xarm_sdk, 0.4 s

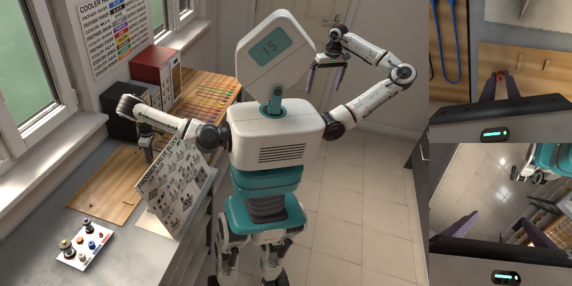R 330 -344 417, 0 0 -100, 0 100 0, 128. L 404 477 27, 0 0 -100, -96 29 0, 24. Base. Camera -815 407 1156, 74 -16 -65, -19 -98 3
right.set_servo_cartesian([329.7, -344.5, 417.2, -180.0, 0.0, 180.0])
right.set_gripper_position(850)
left.set_servo_cartesian([404.3, 476.7, 26.5, 179.7, 0.1, -106.7])
left.set_gripper_position(159)
base.move(0.0, 0.0, 0.0)

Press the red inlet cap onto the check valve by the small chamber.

left.set_servo_cartesian([385.2, 491.0, 49.9, 179.9, 0.2, -109.1])
left.set_gripper_position(1)
